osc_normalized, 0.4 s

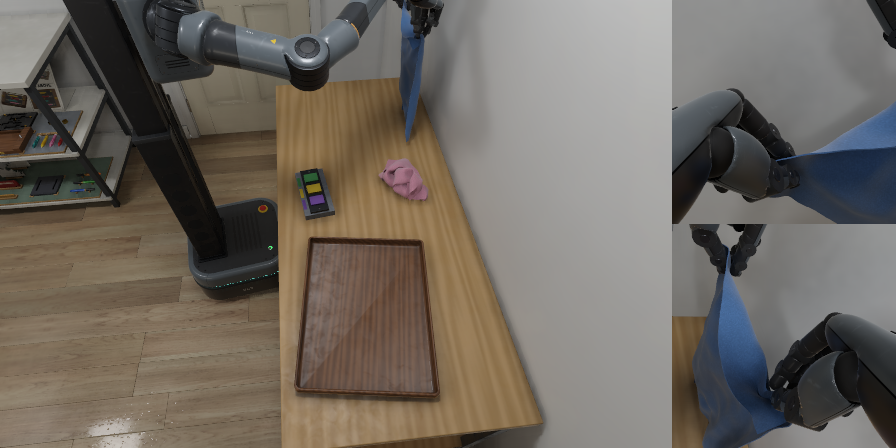R 716 -117 373, 0 0 -100, 84 54 0, 0, tips 16 42 121, 24 55 124, 6 53 123, -14 43 56. L 742 54 371, 35 -5 -93, -92 14 -36, 0, tips 16 -38 124, 24 -51 125, 6 -47 124, -14 -42 56. Base. Camera 209 -1118 953, 14 57 -81, 97 -25 -1

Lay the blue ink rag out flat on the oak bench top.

[-0.176, 0.025, -0.205, 0.000, 0.000, 0.000, 1.00, 0.000, 0.000, 0.000, 0.000, 0.000, 0.000, 0.000, 0.000, 0.000, 0.000, 0.000, 0.000, -0.180, 0.028, -0.205, -0.008, -0.021, 0.001, 1.00, 0.000, 0.000, 0.000, 0.000, 0.000, 0.000, 0.000, 0.000, 0.000, 0.000, 0.000, 0.000, 0.000, 0.000, 0.000]
